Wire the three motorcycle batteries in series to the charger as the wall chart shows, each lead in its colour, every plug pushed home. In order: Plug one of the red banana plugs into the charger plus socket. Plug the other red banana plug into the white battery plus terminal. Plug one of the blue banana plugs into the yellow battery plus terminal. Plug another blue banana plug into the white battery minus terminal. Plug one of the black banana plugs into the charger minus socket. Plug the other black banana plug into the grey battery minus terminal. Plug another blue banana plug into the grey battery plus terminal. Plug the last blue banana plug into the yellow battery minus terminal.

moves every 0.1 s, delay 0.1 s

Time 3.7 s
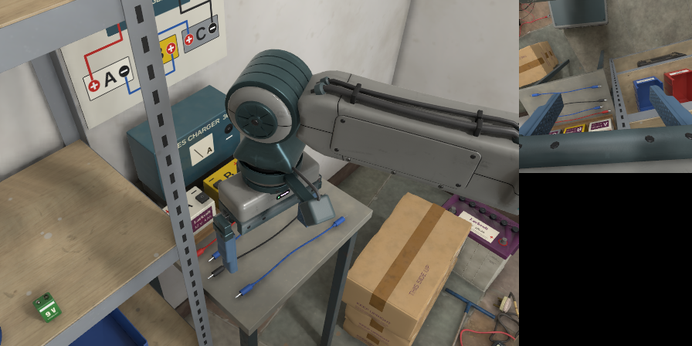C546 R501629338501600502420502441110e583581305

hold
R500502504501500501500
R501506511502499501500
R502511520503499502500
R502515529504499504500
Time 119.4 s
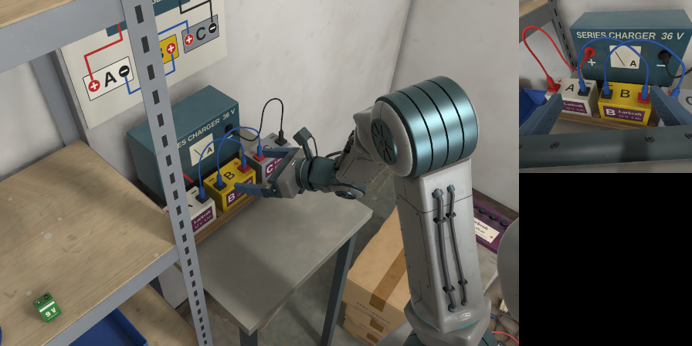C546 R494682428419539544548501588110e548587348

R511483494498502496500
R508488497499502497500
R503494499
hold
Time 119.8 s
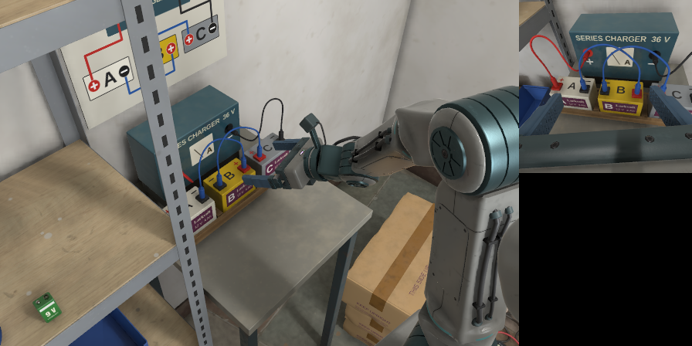C546 R499675425424546546552501586110e559583338

hold
hold
hold
hold
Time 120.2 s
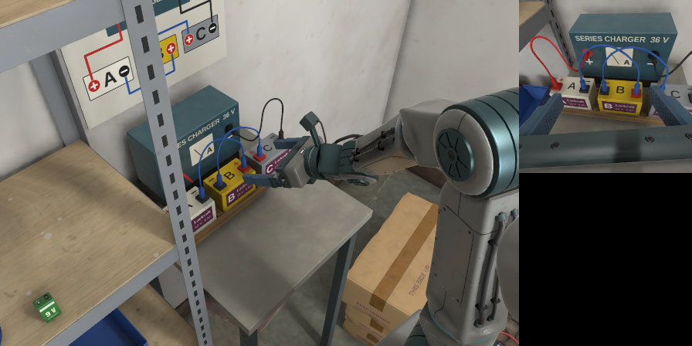C546 R499674425424546546552501585110e560582337

hold
hold
hold
hold
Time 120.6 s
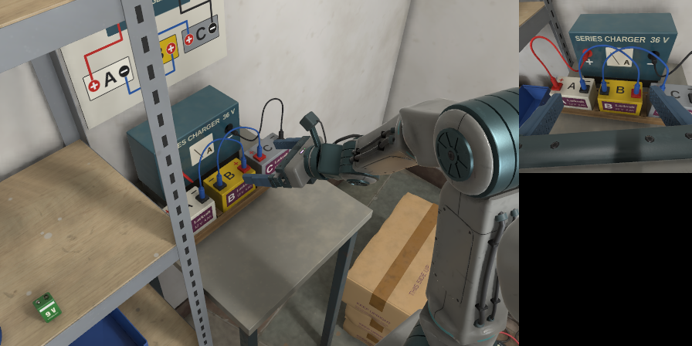C546 R499674425424546546552501585110e560583337

hold
hold
hold
hold
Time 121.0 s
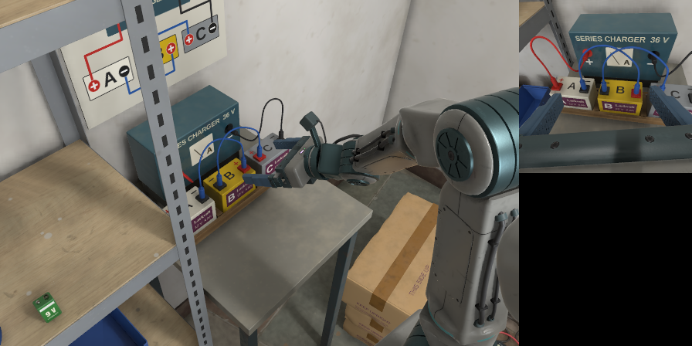C546 R499674425424546546552501585110e560583337

done
